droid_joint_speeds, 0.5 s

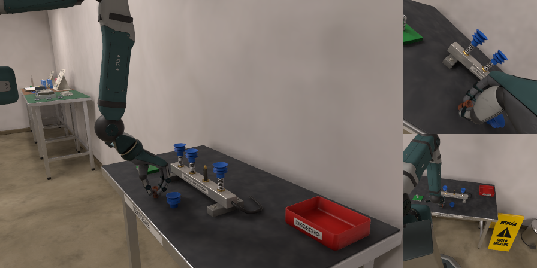R joints 27 71 121 -48 0, 434 -174 25, 0 0 -100, 89 -45 0, 10, tips 16 33 125, 21 60 125, 4 55 126. Torso joints 867. Base. Camera -180 -852 415, 76 61 -24, 62 -79 -4

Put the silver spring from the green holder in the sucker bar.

[0.00, 0.00, 0.00, 0.00, 0.00, 0.65, -0.002, -0.020, 0.001, 0.000, 0.022, 0.000, 0.000, 0.031, -0.001, 0.000, 0.000, 0.000, 0.000]
